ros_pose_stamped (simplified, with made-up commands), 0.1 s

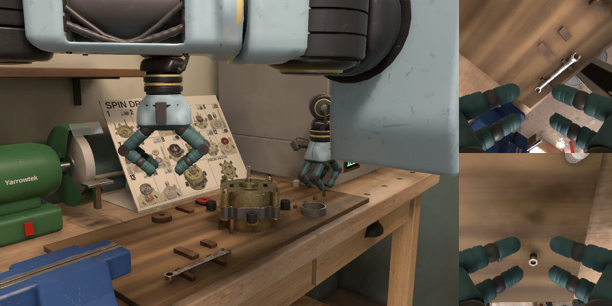R 399 -358 26, 0 0 -100, 0 -100 0, 27, tips 19 -22 109, 19 21 109, -19 21 109, -19 -21 109. L 376 168 162, 0 0 -100, -71 -70 0, 29, tips 18 23 109, 19 -23 109, -19 -23 109, -19 23 109. Base. Camera -135 573 318, 67 -72 -18, -74 -68 0
right_pose: {position: {x: 0.3994, y: -0.3581, z: 0.0260}, orientation: {x: 1.000, y: 0.002, z: -0.001, w: 0.001}}
right_gripper: {position: 0.0268}
right_thumb: {thumb_x: 0.0186, thumb_y: -0.0217, thumb_z: 0.1090}
right_index: {index_x: 0.0186, index_y: 0.0214, index_z: 0.1090}
right_middle: {middle_x: -0.0186, middle_y: 0.0214, middle_z: 0.1093}
right_ring: {ring_x: -0.0186, ring_y: -0.0211, ring_z: 0.1092}
left_pose: {position: {x: 0.3759, y: 0.1683, z: 0.1620}, orientation: {x: 0.923, y: -0.385, z: -0.001, w: 0.001}}
left_gripper: {position: 0.0292}
left_thumb: {thumb_x: 0.0185, thumb_y: 0.0228, thumb_z: 0.1086}
left_index: {index_x: 0.0186, index_y: -0.0226, index_z: 0.1087}
left_middle: {middle_x: -0.0186, middle_y: -0.0229, middle_z: 0.1090}
left_ring: {ring_x: -0.0186, ring_y: 0.0230, ring_z: 0.1089}
base: {forward: 0.0000, left: 0.0000, turn_left: 0.000}

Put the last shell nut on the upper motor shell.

right_pose: {position: {x: 0.4012, y: -0.3562, z: 0.0244}, orientation: {x: 1.000, y: -0.003, z: -0.002, w: 0.001}}
right_gripper: {position: 0.0208}
right_thumb: {thumb_x: 0.0186, thumb_y: -0.0167, thumb_z: 0.1089}
right_index: {index_x: 0.0186, index_y: 0.0164, index_z: 0.1090}
right_middle: {middle_x: -0.0186, middle_y: 0.0164, middle_z: 0.1093}
right_ring: {ring_x: -0.0186, ring_y: -0.0161, ring_z: 0.1092}
left_pose: {position: {x: 0.3757, y: 0.1681, z: 0.1621}, orientation: {x: 0.923, y: -0.385, z: -0.001, w: 0.002}}
left_gripper: {position: 0.0294}
left_thumb: {thumb_x: 0.0185, thumb_y: 0.0222, thumb_z: 0.1086}
left_index: {index_x: 0.0186, index_y: -0.0232, index_z: 0.1087}
left_middle: {middle_x: -0.0186, middle_y: -0.0233, middle_z: 0.1089}
left_ring: {ring_x: -0.0186, ring_y: 0.0223, ring_z: 0.1088}
base: {forward: 0.0000, left: 0.0001, turn_left: 0.000}
